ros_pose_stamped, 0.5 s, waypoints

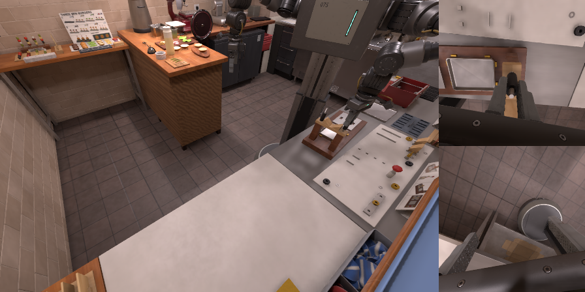R 431 -351 1186, 0 0 -100, -91 -42 0, 110. L 387 264 1069, 0 0 -100, 92 -40 0, 16. Base. Camera 1270 210 1580, -56 -43 -71, -62 79 0
right_pose: {position: {x: 0.4311, y: -0.3507, z: 1.1862}, orientation: {x: -0.842, y: 0.540, z: 0.000, w: 0.000}}
right_gripper: {position: 0.1100}
left_pose: {position: {x: 0.3868, y: 0.2643, z: 1.0695}, orientation: {x: -0.836, y: -0.549, z: 0.000, w: 0.001}}
left_gripper: {position: 0.0165}
base: {forward: 0.0000, left: 0.0000, turn_left: 0.000}

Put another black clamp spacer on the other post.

right_pose: {position: {x: 0.4308, y: -0.3507, z: 1.1862}, orientation: {x: -0.842, y: 0.540, z: 0.000, w: 0.000}}
left_pose: {position: {x: 0.3864, y: 0.2643, z: 1.0553}, orientation: {x: -0.835, y: -0.551, z: -0.001, w: 0.000}}
left_gripper: {position: 0.0000}
